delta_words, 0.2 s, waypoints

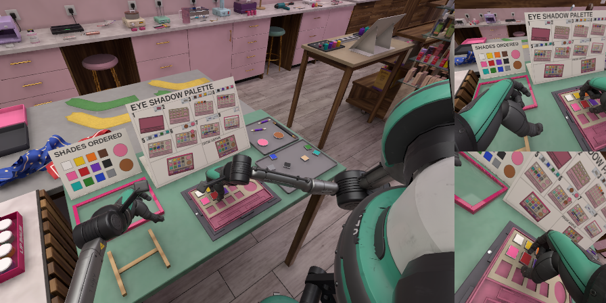R -22 626 505, 0 100 0, -52 0 85, 17, tips 15 24 125, 15 70 126, 6 43 74, -10 40 66, -21 39 59. L -189 551 391, 46 82 34, 60 0 -80, 45, tips 15 -6 124, 15 -87 126, 6 -44 74, -10 -40 66, -22 -39 59. Base. Camera 658, 2 66 75, 100 -3 0

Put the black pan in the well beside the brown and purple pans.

R near 2 open 1t500500500i500499500m500500500r500501499l500499500 Lt500500500i500500500m500500500r500500500l500500500
